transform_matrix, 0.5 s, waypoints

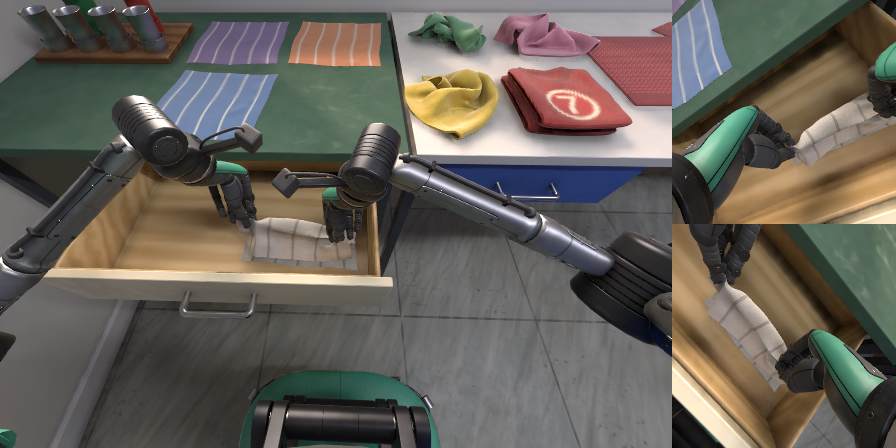R 433 16 717, -38 0 -92, 88 30 -37, 0, tips 14 48 121, 21 54 125, 4 53 125, -13 49 122, -27 51 109. L 458 185 741, -37 -12 -92, -93 -2 37, 0, tips 16 -37 126, 23 -51 126, 4 -51 127, -12 -47 122, -28 -49 109. Base. Camera 198 3 1151, 52 3 -85, 4 -100 -1
right matrix: -0.280 0.880 -0.384 0.433 0.954 0.301 -0.004 0.016 0.112 -0.367 -0.923 0.717; gripper: 0.000; thumb: 0.014 0.048 0.121; index: 0.021 0.054 0.125; middle: 0.004 0.053 0.125; ring: -0.013 0.049 0.122; little: -0.027 0.051 0.109
left matrix: 0.067 -0.928 -0.368 0.458 -0.992 -0.022 -0.124 0.185 0.107 0.373 -0.922 0.741; gripper: 0.000; thumb: 0.016 -0.037 0.126; index: 0.023 -0.051 0.126; middle: 0.004 -0.051 0.127; ring: -0.012 -0.047 0.122; little: -0.028 -0.049 0.109
base: 0.000 0.000 0.000

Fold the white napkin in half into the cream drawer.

right matrix: -0.280 0.880 -0.384 0.432 0.954 0.301 -0.005 0.016 0.112 -0.367 -0.923 0.717; thumb: 0.017 0.060 0.115; index: 0.020 0.042 0.120; middle: 0.004 0.048 0.122
left matrix: 0.236 -0.942 -0.239 0.445 -0.963 -0.195 -0.183 0.186 0.126 0.274 -0.954 0.747; thumb: 0.018 -0.065 0.114; index: 0.019 -0.035 0.119; middle: 0.005 -0.043 0.122
